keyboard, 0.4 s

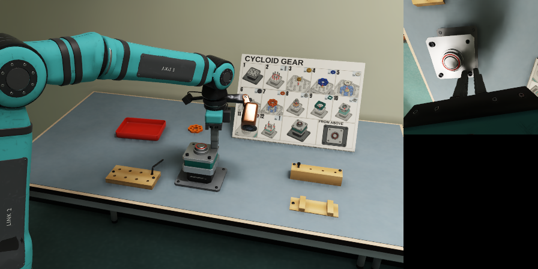R 34 638 1079, 0 100 0, 10 0 99, 14. Camera 749, 0 49 87, 100 1 0

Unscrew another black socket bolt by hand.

> s1 e44
